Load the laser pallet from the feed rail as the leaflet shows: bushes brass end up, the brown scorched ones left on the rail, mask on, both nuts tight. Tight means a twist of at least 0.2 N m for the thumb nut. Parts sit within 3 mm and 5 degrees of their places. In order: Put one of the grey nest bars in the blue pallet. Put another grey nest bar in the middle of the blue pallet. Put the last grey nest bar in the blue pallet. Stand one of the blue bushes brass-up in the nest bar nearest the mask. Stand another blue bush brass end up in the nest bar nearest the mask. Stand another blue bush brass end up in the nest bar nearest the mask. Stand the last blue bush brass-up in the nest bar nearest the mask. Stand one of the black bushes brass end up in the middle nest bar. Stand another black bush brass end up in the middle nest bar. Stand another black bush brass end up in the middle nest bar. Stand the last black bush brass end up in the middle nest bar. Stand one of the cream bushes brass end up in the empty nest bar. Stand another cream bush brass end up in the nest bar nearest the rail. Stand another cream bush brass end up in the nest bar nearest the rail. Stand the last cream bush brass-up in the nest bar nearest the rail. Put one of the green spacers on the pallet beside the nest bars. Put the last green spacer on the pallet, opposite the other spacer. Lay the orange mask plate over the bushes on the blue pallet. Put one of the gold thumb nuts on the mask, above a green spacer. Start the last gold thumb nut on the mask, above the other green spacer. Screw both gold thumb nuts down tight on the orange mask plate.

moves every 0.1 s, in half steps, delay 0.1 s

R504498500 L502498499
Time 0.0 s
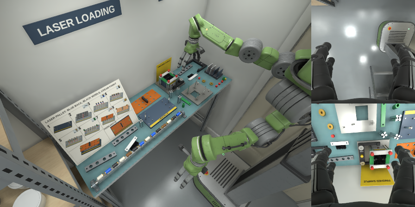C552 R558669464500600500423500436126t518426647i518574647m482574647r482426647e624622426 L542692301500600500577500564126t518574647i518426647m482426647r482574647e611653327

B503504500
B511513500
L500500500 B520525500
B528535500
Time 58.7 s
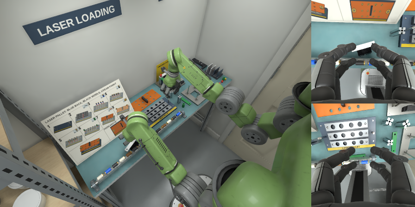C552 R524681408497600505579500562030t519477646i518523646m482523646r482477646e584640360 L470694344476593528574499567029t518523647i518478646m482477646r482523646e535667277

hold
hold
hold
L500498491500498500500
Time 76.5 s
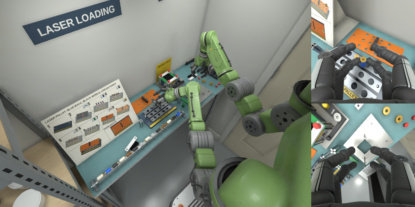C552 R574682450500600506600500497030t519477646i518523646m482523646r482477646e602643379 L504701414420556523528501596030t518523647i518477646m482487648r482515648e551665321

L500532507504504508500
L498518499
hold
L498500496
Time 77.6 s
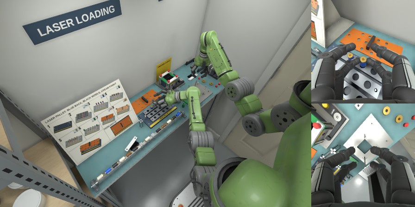C552 R574682450500600505600500497030t519477646i518523646m482523646r482477646e602643379 L504707416418551526531501595030t518523647i518477646m482487648r482515648e552667323

hold
L501500496502500504500
L504504495501500508500
L504508495502500507500
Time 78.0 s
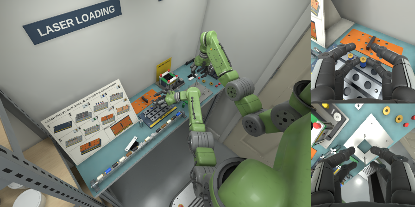C552 R574682450500600505600500497030t519477646i518523646m482523646r482477646e602643379 L504707416417549526531501595030t518523647i518477646m482487648r482515648e552668323

L502508497
L500512497
L500514497
L498514496
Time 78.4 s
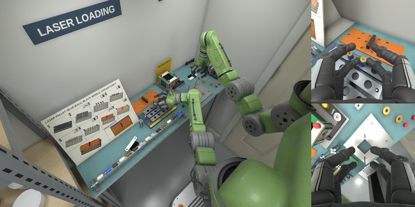C552 R574682450500600505600500497030t519477646i518523646m482523646r482477646e602643379 L504710416416547527531501595030t518523647i518477646m482487648r482515648e553669323

L499510494
L501504496
hold
L500500497
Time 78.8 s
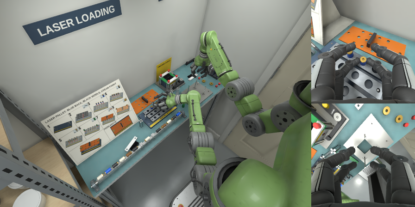C552 R574682450500600505600500497030t519477646i518523646m482523646r482477646e602643379 L504712416416547527531501595030t518523647i518477646m482487648r482515648e553669323

hold
Lm500502499r500497499
L500498497m500501500r500499500
Lt500501500i500499500m500499500r500501500
Lt500502500i500498500m500499500r500501500
L498496496t500503500i500497500m500498500r500502500
Lt500503500i500497500m500498500r500503500
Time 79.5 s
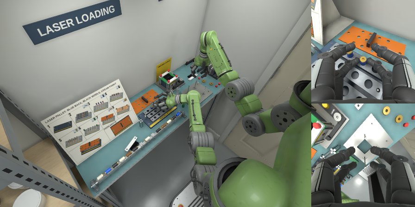C552 R574682450500600505600500497030t519477646i518523646m482523646r482477646e602643379 L504712416416547527531501595032t518524647i518476646m482485648r482516648e553669323

L500494497t500505500i500494500m500493499r500507499
L501486496t500505500i500494500m500488499r500512499
L499478494t500502500i500497500m500488499r500510499
L495472486498498499500t500499500i500501500m500492499r500506499
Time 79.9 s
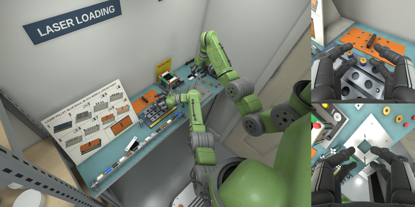C552 R574682450500600505600500497030t519477646i518523646m482523646r482477646e602643379 L504710416416547527531501595044t518530647i518470647m482477647r482525648e552669323

L487464475500494497500
L472466451499486494500m500499500
L459474428498480493500
L448482410499474492500
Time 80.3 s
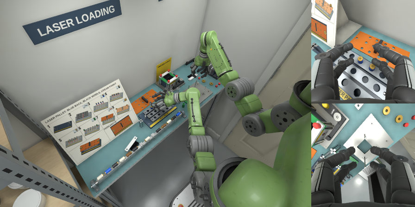C552 R574682450500600505600500497030t519477646i518523646m482523646r482477646e602643379 L500703408416550521524501597041t518528647i518472647m482471647r482528647e551670319

L440488397498470489500m500501500
L437492391498470489500
L438492390498470489500
L438494390498468489500
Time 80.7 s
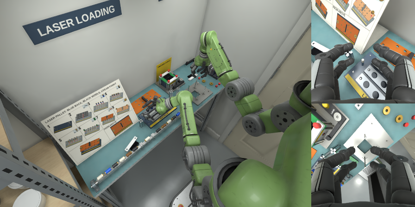C552 R574682450500600505600500497030t519477646i518523646m482523646r482477646e602643379 L487701386418557504505500600040t518528647i518472647m482472647r482528647e546672308

L437494391500468490500
L437494391500470490500
L437494391500470490500
L435494390503468490500
